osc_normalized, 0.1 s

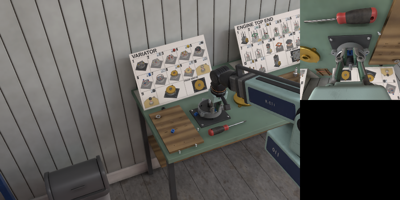R 118 -545 68, 0 -20 -98, 100 -1 0, 17. Base. Camera 714 546 1120, -20 -76 -62, -94 33 -11

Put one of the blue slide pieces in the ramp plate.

[0.000, 0.000, -0.004, 0.000, 0.000, 0.000, 0.81, 0.000, 0.000, 0.000]
